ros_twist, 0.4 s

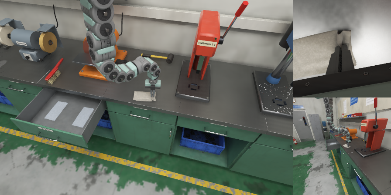R 429 -16 866, 0 0 -100, 69 -73 0, 3. Base. Camera -257 -671 1876, 46 49 -74, 73 -69 0

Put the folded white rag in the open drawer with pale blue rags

twist: {linear: {x: -0.010, y: 0.003, z: 0.020}, angular: {x: 0.00, y: 0.00, z: 0.00}}
gripper: {position: 0.000}
cmd_vel: {linear: {x: 0.000, y: 0.000}, angular: {z: 0.000}}
